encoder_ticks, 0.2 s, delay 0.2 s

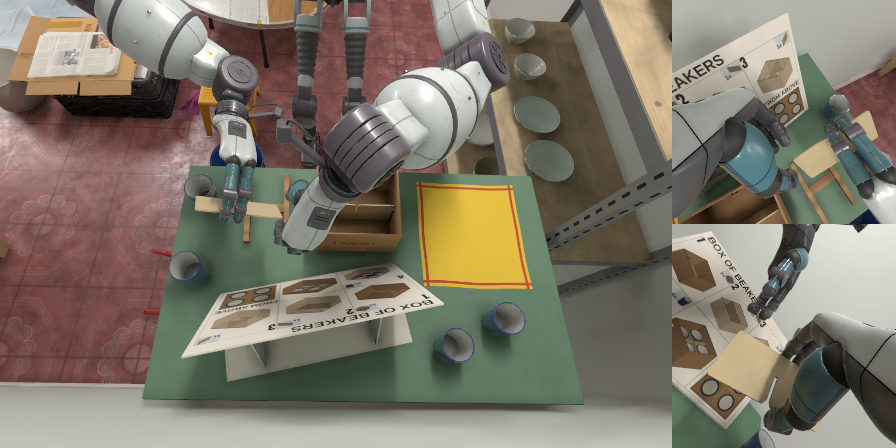R joints -42 132 51 122 -7 -68 96, 815 -189 200, 72 -21 -66, 69 30 66, 79, tips 21 8 153, 30 108 155, 6 107 155. L joints 105 13 -50 68 72 -95 47, 853 -69 254, -51 -34 -79, -86 19 47, 36, tips 21 -30 153, 30 -86 155, 6 -86 155. Torso joints 386. Base. Camera 1120 0 835, -39 3 -92, -2 100 4
1572,3545,2628,3433,1970,1270,3135,79,21,8,153,30,108,155,6,107,155,3245,2200,1480,2818,2865,967,2584,36,21,-30,153,30,-86,155,6,-86,155,386,0,0,2048

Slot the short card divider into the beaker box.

1552,3571,2627,3446,1857,1179,3135,76,21,10,153,30,108,155,6,106,155,3264,2162,1492,2744,2887,960,2561,36,21,-29,153,30,-86,155,6,-86,155,386,0,0,2048
